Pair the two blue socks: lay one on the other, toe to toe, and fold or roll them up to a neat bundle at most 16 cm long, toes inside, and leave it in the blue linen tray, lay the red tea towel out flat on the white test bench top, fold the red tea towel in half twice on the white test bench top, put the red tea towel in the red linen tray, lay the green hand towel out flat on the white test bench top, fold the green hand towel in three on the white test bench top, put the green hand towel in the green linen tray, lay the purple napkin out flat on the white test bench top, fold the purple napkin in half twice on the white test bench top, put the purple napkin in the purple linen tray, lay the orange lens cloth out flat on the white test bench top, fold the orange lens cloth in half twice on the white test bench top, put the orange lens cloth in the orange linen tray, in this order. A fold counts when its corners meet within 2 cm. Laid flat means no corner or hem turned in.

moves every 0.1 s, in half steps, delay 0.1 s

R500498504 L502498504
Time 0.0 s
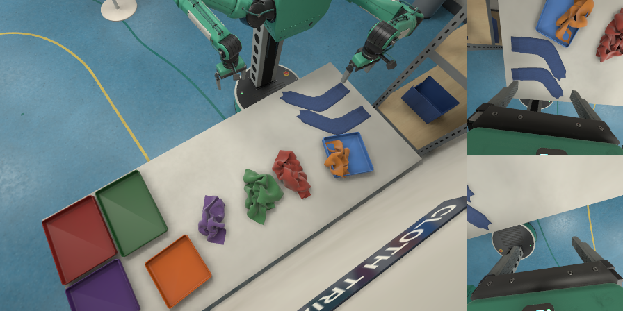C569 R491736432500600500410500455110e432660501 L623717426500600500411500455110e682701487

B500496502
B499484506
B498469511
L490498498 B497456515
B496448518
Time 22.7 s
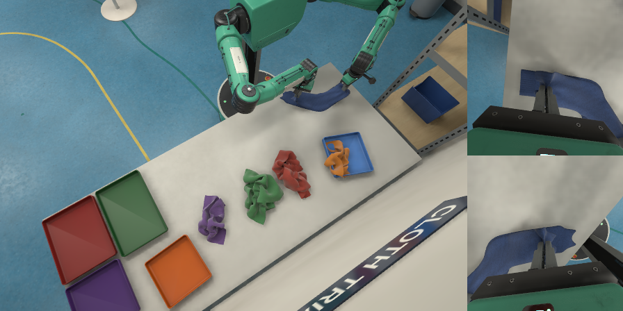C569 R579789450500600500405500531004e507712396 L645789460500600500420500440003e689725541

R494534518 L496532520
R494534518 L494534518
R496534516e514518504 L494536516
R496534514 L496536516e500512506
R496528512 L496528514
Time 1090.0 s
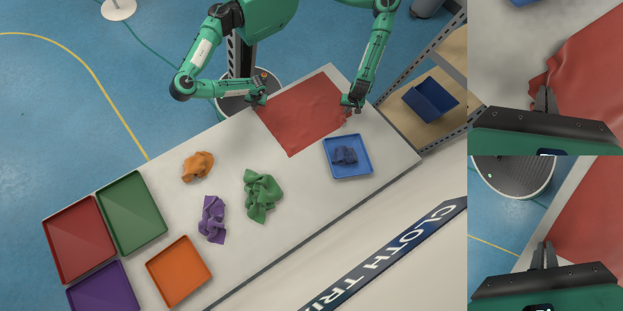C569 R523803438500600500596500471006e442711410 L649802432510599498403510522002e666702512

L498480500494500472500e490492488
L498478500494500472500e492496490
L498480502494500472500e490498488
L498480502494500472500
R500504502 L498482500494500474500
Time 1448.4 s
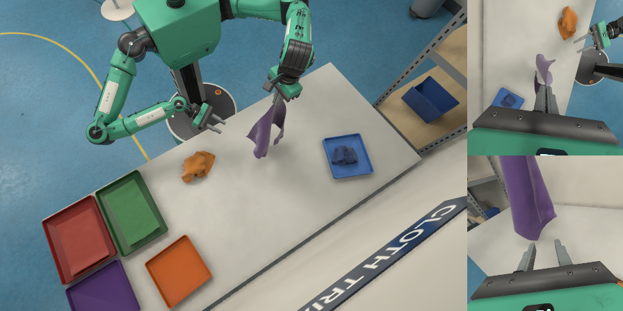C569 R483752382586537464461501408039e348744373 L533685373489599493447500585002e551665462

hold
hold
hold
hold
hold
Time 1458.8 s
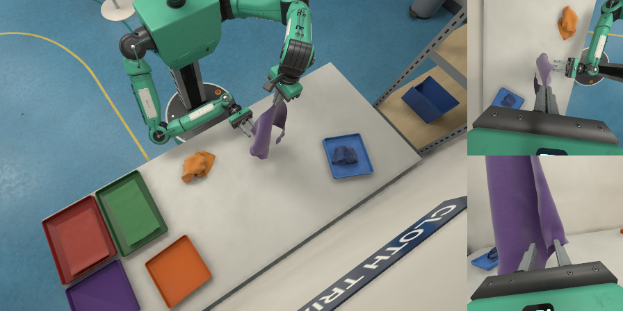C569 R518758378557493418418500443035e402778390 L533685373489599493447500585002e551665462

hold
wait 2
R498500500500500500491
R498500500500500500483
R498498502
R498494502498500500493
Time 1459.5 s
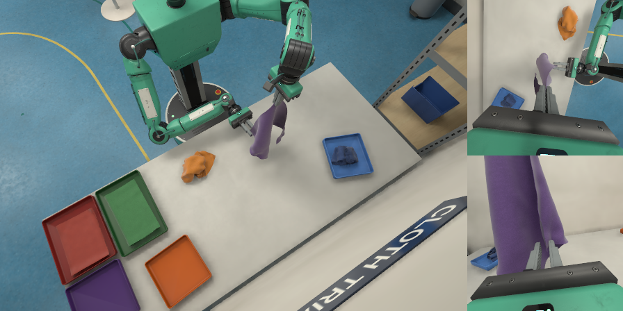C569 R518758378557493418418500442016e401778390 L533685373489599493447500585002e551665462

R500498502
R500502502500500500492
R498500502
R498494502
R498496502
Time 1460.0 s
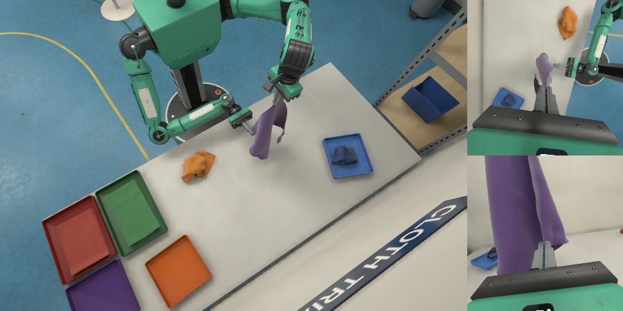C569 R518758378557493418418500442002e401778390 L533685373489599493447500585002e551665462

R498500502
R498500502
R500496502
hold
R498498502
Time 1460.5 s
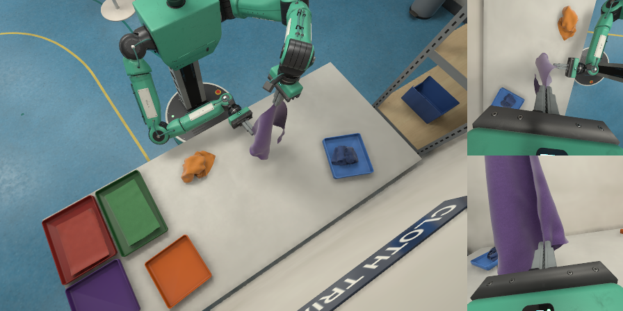C569 R518758378557493418418500442002e401778390 L533685373489599493447500585002e551665462

R498500500
hold
hold
hold
hold
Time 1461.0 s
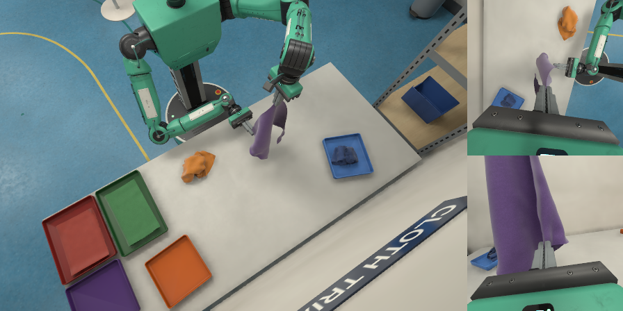C569 R518758378557493418418500443002e401778390 L533685373489599493447500585002e551665462

hold
hold
R494494500500496502500 L502496506500500502500
R488488498502492506500 L506492510498500504500
R484484498504488510500e474478472 L508490514498500504500
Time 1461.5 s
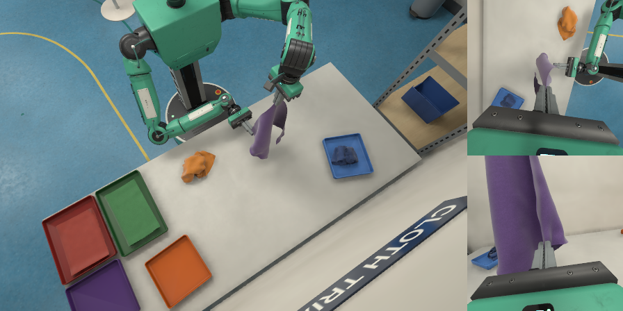C569 R517757377560495420420498440002e399777388 L534685373487599492447500585002e552666463

R482482498504488512500e472474470 L508490516500500504500
R480482500504488512500e470474472 L506490518500500504500
R480482500504486512500 L506490520500500504500
R478480500504484514500 L506490524500498506500
R476478502504484514500 L506492524498498506500
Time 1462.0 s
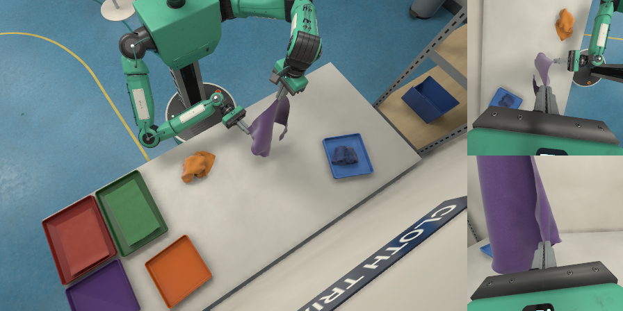C569 R512753377569506428428492431002e391770381 L536683378483598492447498584002e556666467

R476476502504484514500 L506492526498500506500
R474476502506484516500 L506490530500500506500
R472474504506484518500 L504490532500500506500
R472474508506482518500 L504492534500500506500e520502526
R470474510506480518500 L504494536498500508500
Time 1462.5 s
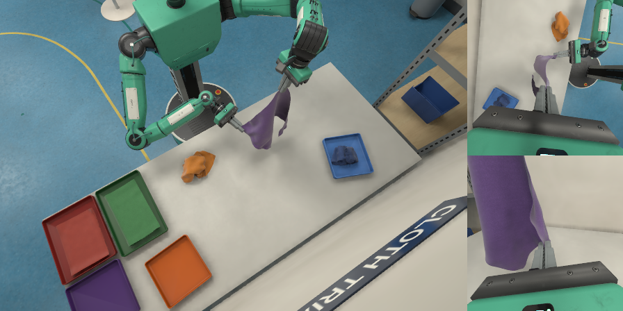C569 R506747377577518438440486421002e383762375 L538681384479597491446496584002e561667472

R468472510506480518500 L502496536498500508500
R466472510506480518500 L502498538500500508500
R466472510506480518500 L502498540500500508500
R466470514506480520500e458430478 L500500542500498506500
R466470516506480520500e460428480 L498504544500498506500
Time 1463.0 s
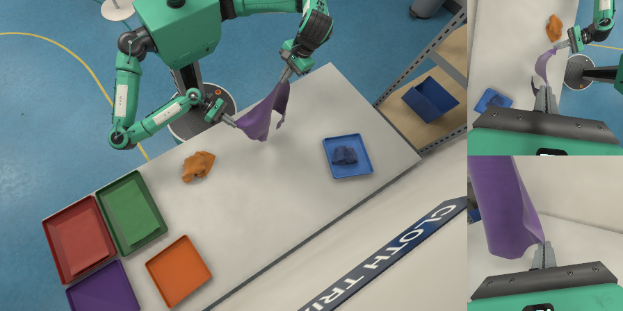C569 R497740380582535454458483411002e372747368 L539681394472595489446494584002e568669481

R466470518506478520500 L496504546498500508500
R464472518508478520500 L496508546498500508500
R464470520508478520500 L494508546500500508500
R464472520506478520500 L492510548500500508500e522516540
R464472520506478520500 L490512550498500508500
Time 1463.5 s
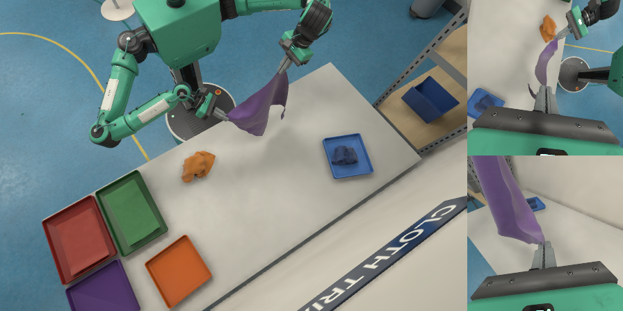C569 R487732385581553475482482403002e360727364 L537683407466593487446491584002e576674494

R464472522508478522500 L488514550498500508500
R466472526508478522500 L488516550500500508500
R466474526506478520500 L488518550500500508500
R466476528506478520500 L488522550500500508500
R466474528508480520500 L484522548498498508500e516522546
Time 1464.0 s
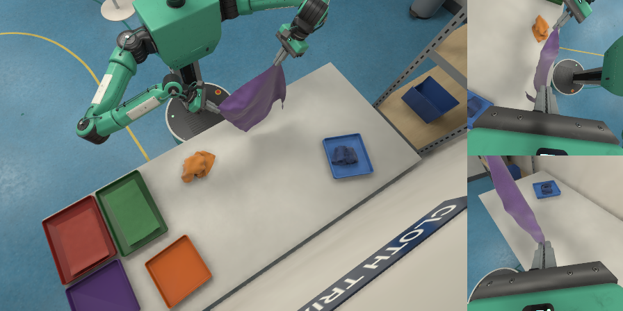C569 R478725391572569494504487401002e355716364 L535689420459590486446489584002e582680507

R466474528508480520500 L482522548498500508500e514520546
R466478530506480520500 L482522548500500508500
R468480530506480520500 L482524546500500508500
R470480530506480518500 L482526546500500506500
R472480530506480518500 L480526546498500506500
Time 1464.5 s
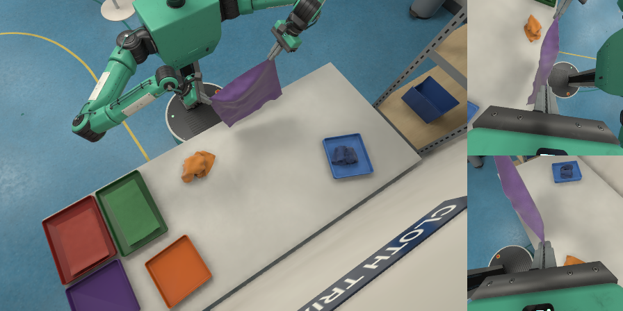C569 R470720398560580509522494403002e355711364 L530695431454587484447487584002e585685517

R474480532506482518500e516476496 L478526544498500508500
R474482532506482518500 L478526542500500508500e506518542
R474484530506482516500 L480524542500500506500
R476484530506484516500 L478522540500500506500
R476486530504484516500 L478526538500500506500
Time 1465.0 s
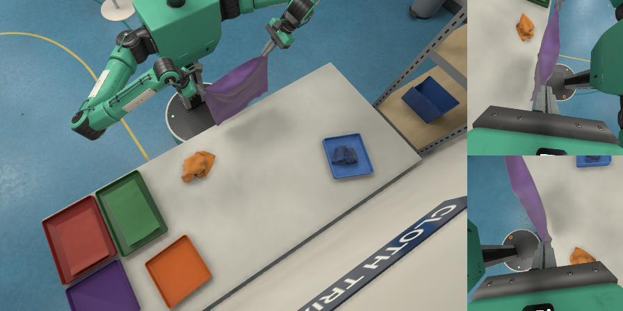C569 R463715406543587523539505408002e360704363 L525703443449584483447485584002e587692531

R480486528504484514500 L480522536500500504500
R480488528504486512500 L480522536498500504500
R480488528504488512500 L480520534498500504500
R480488526504488512500 L482518530500498506500
R484488522504488510500 L484516526
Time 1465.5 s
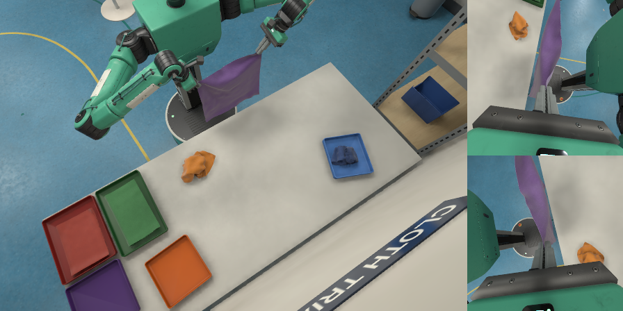C569 R458712413530591530548513413002e364701362 L520708451446582482448484584002e587696538

R486490520504490510500 L484514522500500504500
R490494512502494506500 L488508514
R496498506
hold
L498498502
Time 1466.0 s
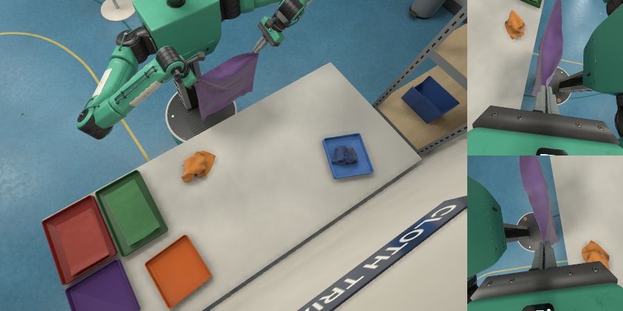C569 R456711416523591533552517417002e367700362 L518711454444581482448482583002e587698543

hold
hold
hold
hold
hold
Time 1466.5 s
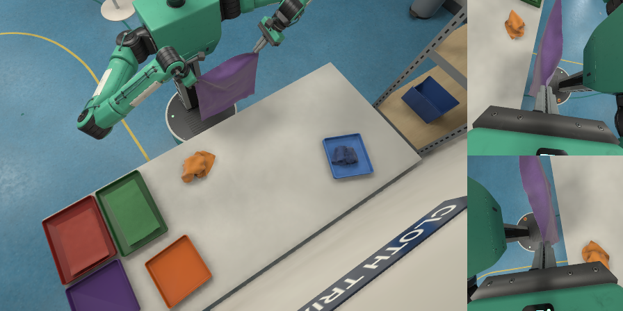C569 R456711416523591533552517417002e367700362 L518711455444581482448482583002e587698543

hold
hold
hold
hold
hold
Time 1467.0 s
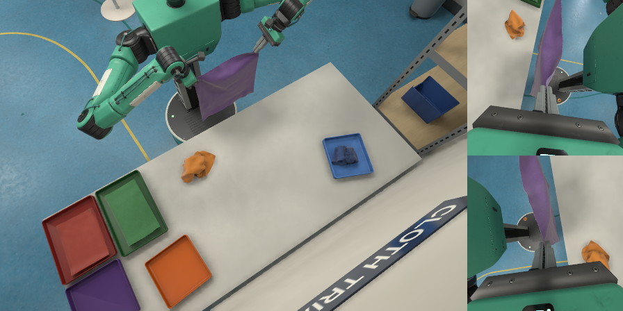C569 R456711416523591533552517417002e367700362 L518711454444581482448482583002e587698543

hold
hold
hold
hold
hold
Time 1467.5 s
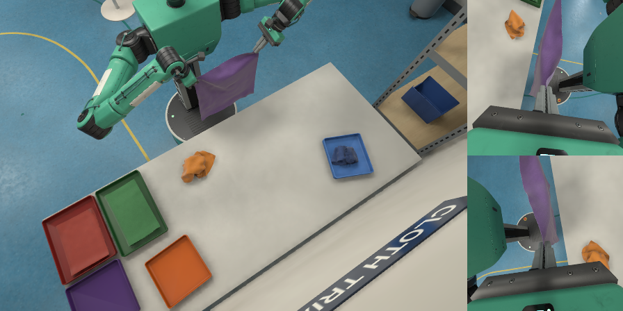C569 R456711416523591533552517417002e367700362 L518711454444581482448482583002e587698543

hold
hold
R496500502 L498500502
R496506502502500500500 L498506502
R496514502 L498514504
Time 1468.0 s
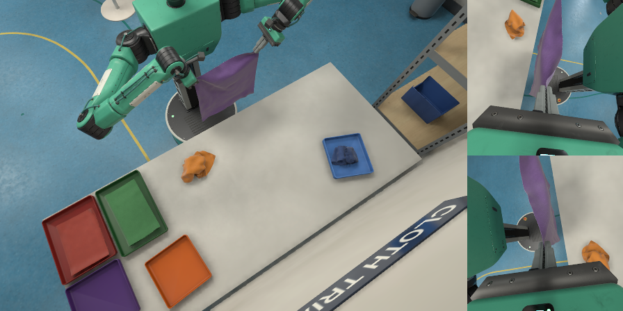C569 R456711416523591533552517417002e367700362 L518711455444581482448482583002e587698543

R494524502502500502500 L498524506502500502500
R494532502504500502500 L498532506504500502500
R494534502504500502500 L498534506506500502500
R492534502504498502500 L498534504504500502500
R492534502504498502500 L498534506504500502500e498504508
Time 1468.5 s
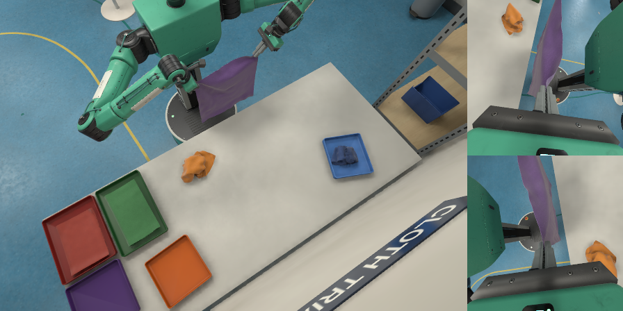C569 R455720416521591537552521417002e364706362 L518720456442580484448479583002e587701545

R496534502504500502500 L498534506504500502500
R496534502 L500534504
R496534500502500502500 L500534502502500502500
R498536500504500504500 L500534500504500502500
R498536500 L498534500504500502500
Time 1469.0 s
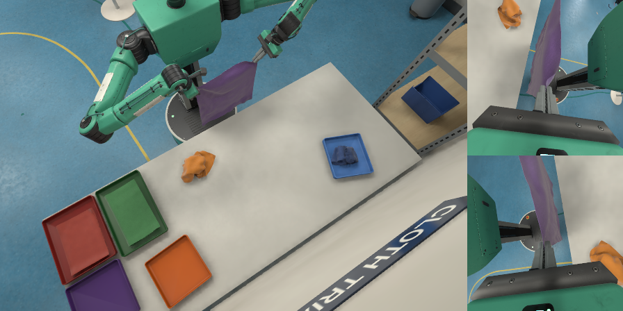C569 R454730416519590539552525418002e363712362 L518730456441579487449475582002e587704547

R498536500502500502500e492516502 L498536500504500502500
R498534502502500502500 L498534500
R498526502 L498526502502500500500
R498520500502500500500 L498518502
R498510500502500500500 L498510500
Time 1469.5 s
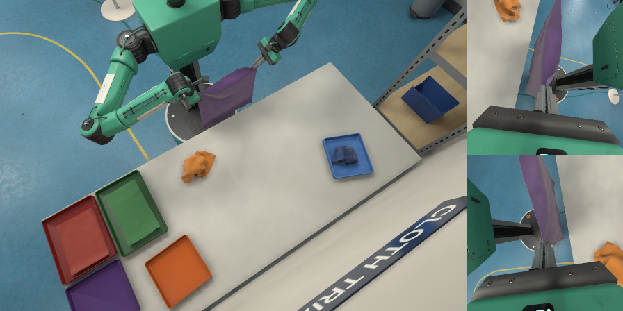C569 R454737416518590541551527418002e361715363 L518737456440579489449473582002e587705547

hold
L498498502
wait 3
L496498500
L496498498
hold
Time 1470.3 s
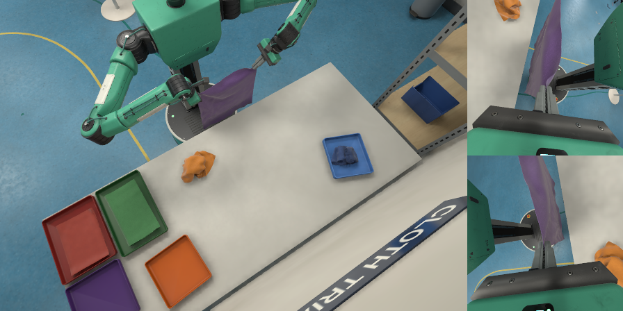C569 R454738416518589541551527419002e361716363 L518738456440579489449473582002e587706547

hold
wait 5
R504504494502500500500 L502506494502500502500
R508512484 L508514486
R514522474504500502500 L516522476504500502500
R518528468 L520528470504500502500
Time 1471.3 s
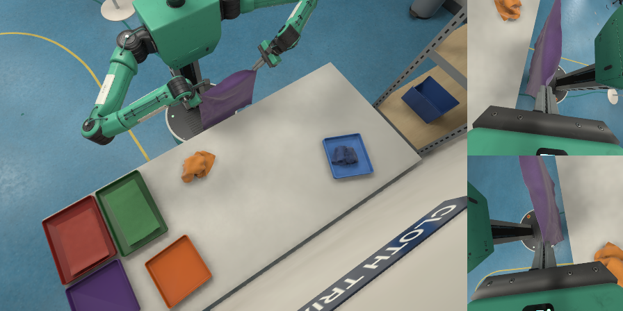C569 R456740413518589542551529419002e361718363 L519740453439579489449471581002e587707544

R520530466504500502500 L522530466504500502500
R520530466504500502500 L522530466504500502500
R520528464502500502500 L522530466
R522528464502500502500 L522530466502498502500
R522526464502500502500 L522526466502498502500
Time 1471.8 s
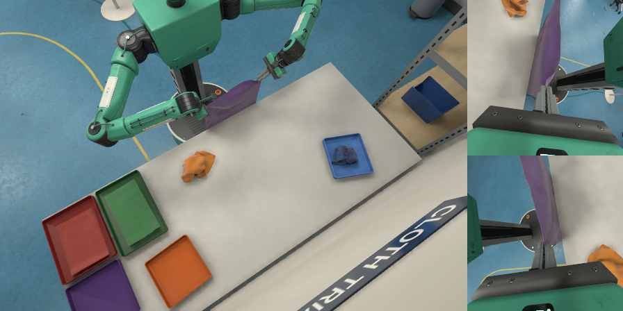C569 R462748404516588546551533420002e365723363 L526749444437577492450468580002e588710536

R522526464502500502500e518508498 L522524464504500502500
R522526462502500502500e518506498 L520524462
R522526462 L520526462502500500500
R522526464502500502500 L522526464502500500500
R522526464 L522524464502500500500e500506462
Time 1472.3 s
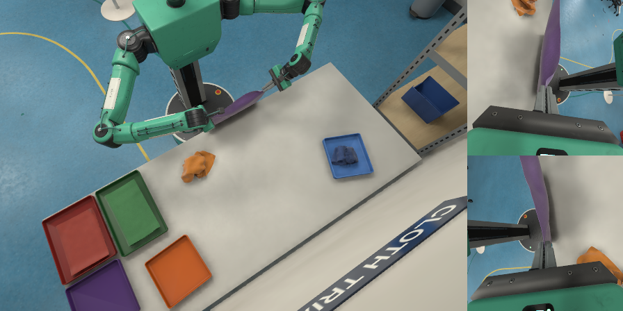C569 R468756393514587548550535421002e370726362 L532756434436577494451464579002e589713526

R522528462502500500500 L522524464502498502500e498504458
R522528464502502500500 L522526462
R522526464502502502500 L522528464502500500500
R522526464502500502500 L522528466504500500500
R522526464502500502500 L522526464
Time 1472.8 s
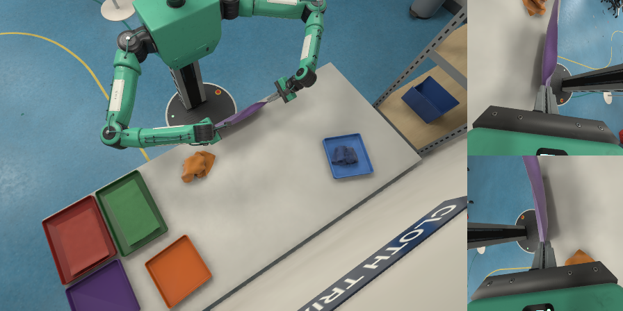C569 R474763384513586549549538421002e375729362 L538763424435576496451462579002e588715519

R522526464502500502500 L522526464502500502500
R522526464502500500500 L520528464
R520528464502500500500 L520528466502500502500
R520528466502500502500e534504500 L522526464e490510456
R522526466502500502500 L522526464502498500500e490508454
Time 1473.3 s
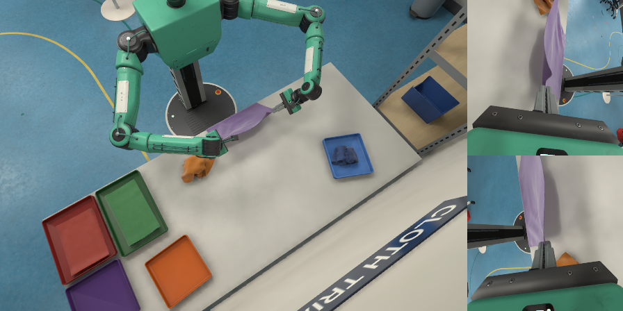C569 R481771373511585552549541423002e384732363 L545772414433575498452459578002e586719506

R524526464 L520528466504498500500e488510452
R522528464502500500500 L520526466
R520528466502500502500 L522526466502500502500
R520528466502502502500 L522528464502500502500
R522528464502502502500 L520530464
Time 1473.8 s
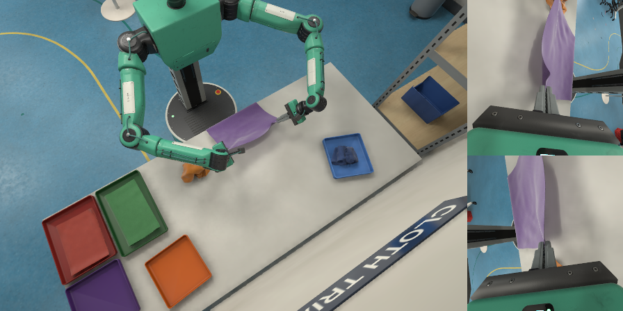C569 R487779363510584554548543424002e394734364 L551779404432574499452457576002e583723495

R520528466502500502500 L518528466502500500500
R516522474 L516522474504500500500
R510514482500500500500 L510516482
R504506490500500500500 L504506490
hold
